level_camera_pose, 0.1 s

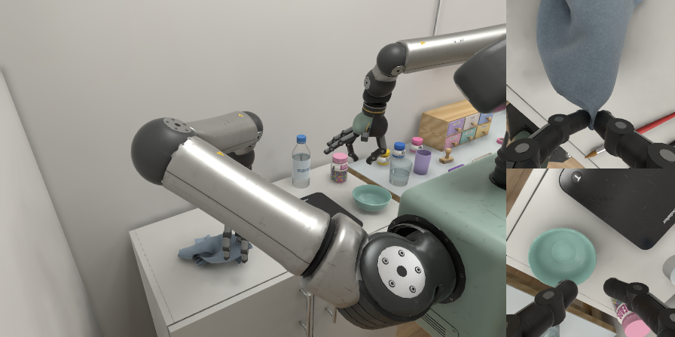R 292 516 960, -7 99 12, -93 -10 34, 21, tips 0 -20 145, 23 102 129, 0 19 146, -23 102 129. L -55 618 756, 0 100 0, 28 -1 96, 0, tips 0 10 145, 23 -78 145, 0 -7 147, -23 -78 145. Camera 1510, -3 49 87, 100 5 0
R573629490493599512407490534021t500500500i500500500m500500500r500500500 L486655439500600500528499596000t500500500i500500500m500500500r500500500

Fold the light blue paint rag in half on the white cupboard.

R573629490493599512407489534021m500499500 L488654444500600500522500598000t500491496m500515493
